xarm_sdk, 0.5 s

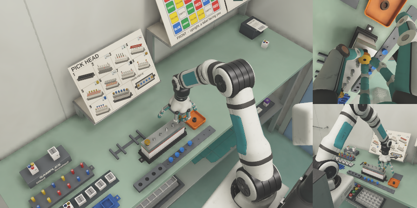R 531 -198 135, 0 0 -100, -82 58 0, 21, tips 0 -18 145, 89 -29 145, 10 15 145, -12 15 146, -89 -29 145. Camera -5 597 1409, 41 -48 -78, -76 -65 0
arm.set_servo_cartesian([530.6, -198.4, 134.9, 179.9, 0.0, -125.1])
arm.set_gripper_position(112)
arm.move_thumb(0.0, -17.7, 145.4)
arm.move_index(89.3, -28.6, 145.4)
arm.move_middle(10.3, 14.9, 145.4)
arm.move_ring(-11.6, 15.5, 145.9)
arm.move_little(-89.1, -28.8, 144.9)

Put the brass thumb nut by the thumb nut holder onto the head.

arm.set_servo_cartesian([530.6, -198.0, 130.4, 179.9, 0.0, -125.1])
arm.set_gripper_position(32)
arm.move_thumb(0.0, -5.6, 138.8)
arm.move_index(89.2, -28.5, 145.5)
arm.move_middle(4.3, 7.9, 140.4)
arm.move_ring(-3.9, 4.1, 138.5)
arm.move_little(-88.7, -28.8, 145.1)
